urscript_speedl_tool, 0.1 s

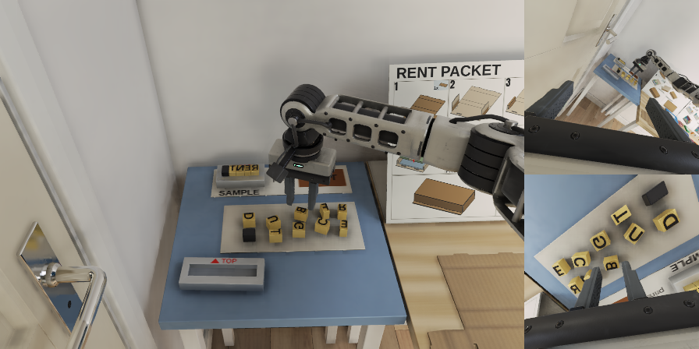R 52 594 599, 0 100 0, -94 0 35, 31. L -99 340 -102, -13 29 95, 90 -37 23, 110. Camera 648, -3 66 75, 100 4 0

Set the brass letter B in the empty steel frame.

speedl(in_tool([0.004, 0.004, 0.022, 0.00, 0.00, 0.00]), a=5) # right
rq_move(183) # right
speedl(in_tool([0.000, 0.000, 0.000, 0.00, 0.00, 0.00]), a=5) # left
rq_move(0) # left
